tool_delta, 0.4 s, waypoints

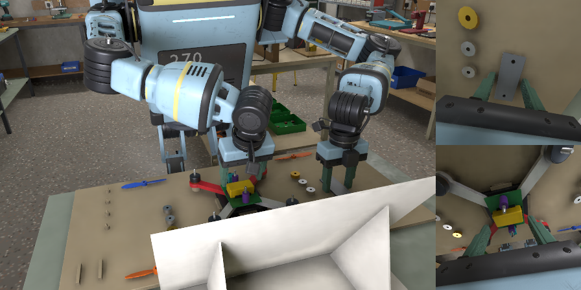R 36 440 695, -10 94 33, -96 0 -27, 75. L 280 503 742, 0 100 0, 96 0 27, 52. Base. Camera 525, -2 45 89, 100 4 0

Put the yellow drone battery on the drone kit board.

R507501517501501500476 L503497448500499500500
